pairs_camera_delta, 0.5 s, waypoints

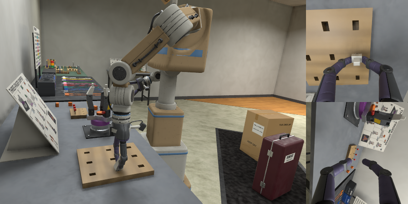R -176 -62 1269, -84 45 -30, -20 -77 -60, 25, tips 0 -21 146, 0 21 146. L -115 205 694, -8 97 24, 42 25 -87, 19, tips 0 18 145, 0 -18 145. Base. Camera 422, 8 -97 -24

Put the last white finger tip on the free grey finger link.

R: position x=+0 y=+0 z=+0 grip=+1 thumb thumb_x=+0 thumb_y=+0 thumb_z=+0 index index_x=+0 index_y=+0 index_z=+0 | L: position x=+6 y=-39 z=-1 rotation rx=+1.5 ry=+2.9 rz=+0.9 grip=-15 thumb thumb_x=+0 thumb_y=-26 thumb_z=-14 index index_x=+0 index_y=+38 index_z=-22 | base forward=+0 left=+0 turn_left=+0.0
